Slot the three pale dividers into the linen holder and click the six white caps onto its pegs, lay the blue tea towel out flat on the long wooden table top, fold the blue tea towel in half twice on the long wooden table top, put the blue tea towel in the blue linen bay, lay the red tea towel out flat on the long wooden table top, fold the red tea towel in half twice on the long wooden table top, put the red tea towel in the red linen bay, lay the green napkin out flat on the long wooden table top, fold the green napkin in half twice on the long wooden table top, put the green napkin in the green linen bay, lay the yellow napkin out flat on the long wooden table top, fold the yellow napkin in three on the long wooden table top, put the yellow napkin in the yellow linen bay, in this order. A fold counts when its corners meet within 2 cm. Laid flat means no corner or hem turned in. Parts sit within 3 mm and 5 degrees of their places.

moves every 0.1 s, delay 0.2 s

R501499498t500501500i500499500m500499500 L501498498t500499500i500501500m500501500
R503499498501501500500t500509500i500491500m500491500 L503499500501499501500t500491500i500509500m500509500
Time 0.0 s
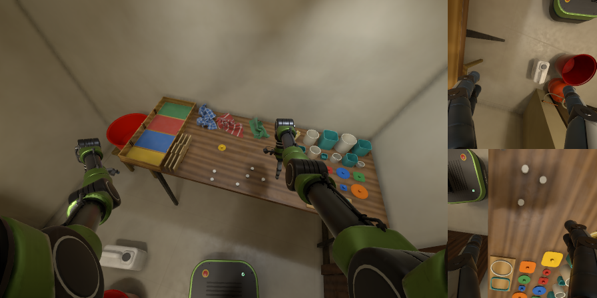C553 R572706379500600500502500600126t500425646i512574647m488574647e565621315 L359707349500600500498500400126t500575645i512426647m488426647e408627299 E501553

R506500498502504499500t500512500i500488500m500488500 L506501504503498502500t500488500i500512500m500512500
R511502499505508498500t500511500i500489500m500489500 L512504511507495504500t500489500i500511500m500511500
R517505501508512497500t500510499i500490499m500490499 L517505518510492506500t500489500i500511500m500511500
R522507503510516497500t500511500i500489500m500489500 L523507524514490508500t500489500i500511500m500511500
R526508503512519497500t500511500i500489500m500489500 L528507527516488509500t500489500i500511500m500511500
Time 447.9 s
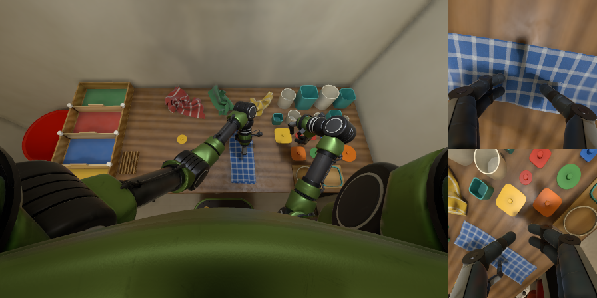C569 R578677335500599514566510426018t500481646i512517647m488517646e549649242 L522713338500600503507503400054t500536645i512465647m488465646e470637286 E500569

hold
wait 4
R498499499
hold
hold
hold
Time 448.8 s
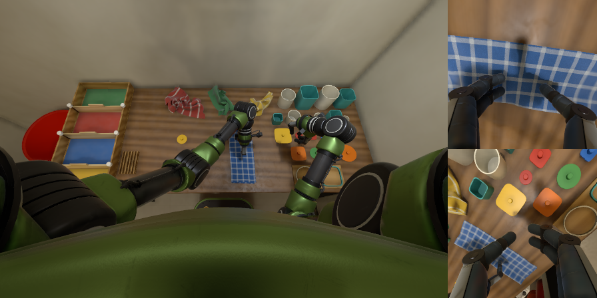C569 R578677335500599514566510426018t500481646i512517647m488517646e550649242 L522713338500600502506502400054t500536645i512465647m488465646e471636287 E500569

L500501499
L500502499
L500505499
L500507499499500500500
L499509499
L499510499
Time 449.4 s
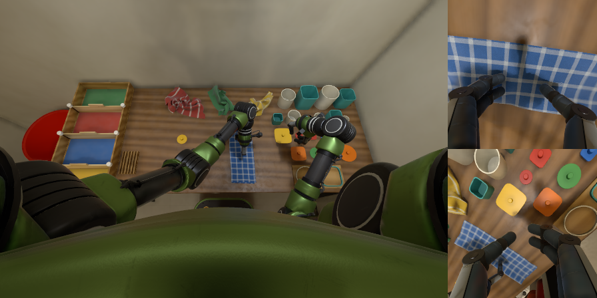C569 R578677335500599514566510426018t500481646i512517647m488517646e549649242 L522714338500600502505502400054t500536645i512465647m488465646e471636287 E500569

L499509499499500500500
L499507499499500500500
hold
hold
hold
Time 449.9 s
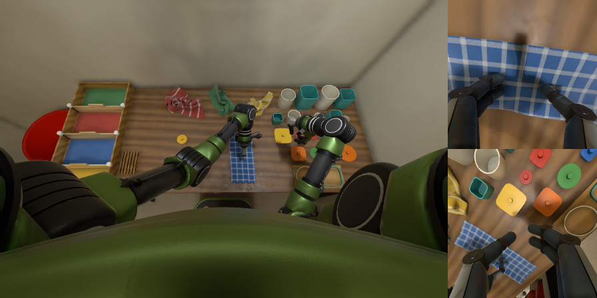C569 R578677335500599514566510426018t500481646i512517647m488517646e549649242 L522717338500600501506501400054t500536645i512465647m488465646e472635289 E500569

hold
Lt500496500i500504500m500504500
Lt500495500i500505500m500505500
Li500505500
Lt500495500i500505500m500505500
Lt500495500i500505500m500505500
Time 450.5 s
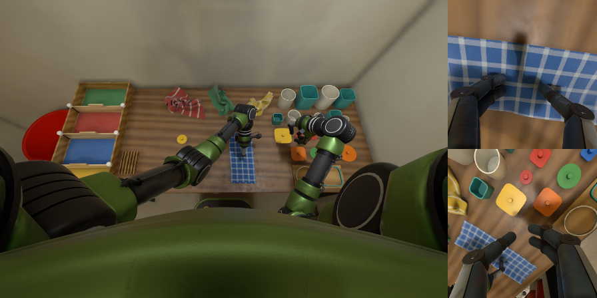C569 R578677335500599514566510426018t500481646i512517647m488517646e549649242 L522718338500600500506500400048t500533645i512468647m488468646e472635289 E500569

Lt500495500i500505500m500505500
Lt500495500i500505500m500505500
Lt500495500i500505500m500505500
Lt500495500i500505500m500505500
Lt500495500i500505500m500505500
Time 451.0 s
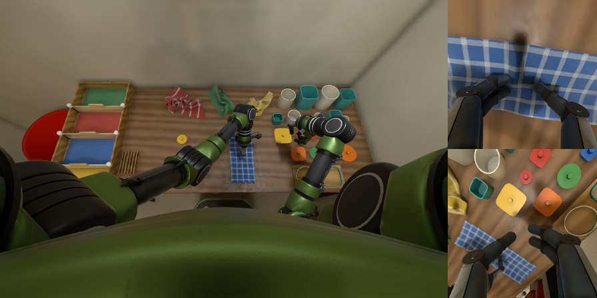C569 R578677335500599514566510426018t500481646i512517647m488517646e549649242 L522718338500600500506500400034t500526645i512474647m488475646e472635289 E500569

Lt500495500i500505500m500505500
Lt500495500i500506500m500505500
Lt500495500i500506500m500505500
Lt500495500i500506500m500505500
Lt500495500i500506500m500505500
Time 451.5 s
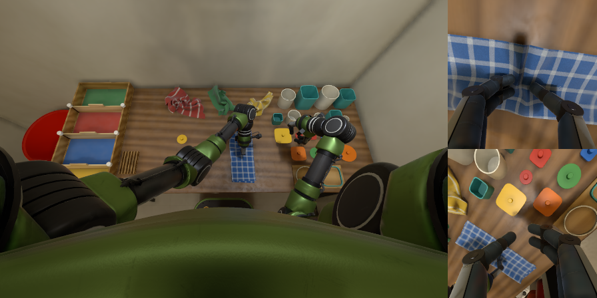C569 R578677335500599514566510426018t500481646i512517647m488517646e549649242 L522718338500600500506500400021t500519646i512481647m488482646e472635289 E500569

Lt500495500i500506500m500505500
Lt500494500i500506500m500505500
Lt500494500i500506500m500505500
Lt500494500i500506500m500505500
Lt500494500i500507500m500505500
